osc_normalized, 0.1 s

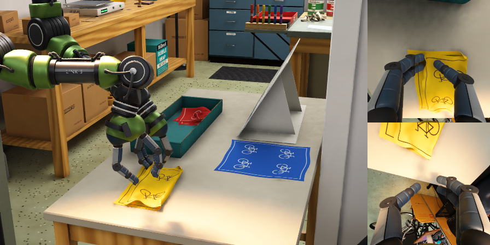R 554 -140 111, 37 -2 -93, 78 55 30, 31, tips 0 -25 145, 12 24 147, -12 23 147. L 473 109 22, 3 0 -100, 100 -2 3, 17, tips 0 18 145, 12 -16 147, -12 -17 147. Base. Camera 1006 -1127 621, -32 89 -34, 94 33 -1

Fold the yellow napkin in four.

[0.000, 0.000, 0.000, 0.000, 0.000, 0.000, 0.50, 0.000, 0.000, 0.000, 0.000, 0.000, 0.000, 0.000, 0.000, 0.000, 0.000, 0.000, 0.000, 0.000, 0.000, 0.000, 0.86, 0.000, -0.007, 0.000, 0.000, 0.009, 0.000, 0.000, 0.008, 0.000, 0.000, 0.000, 0.000]
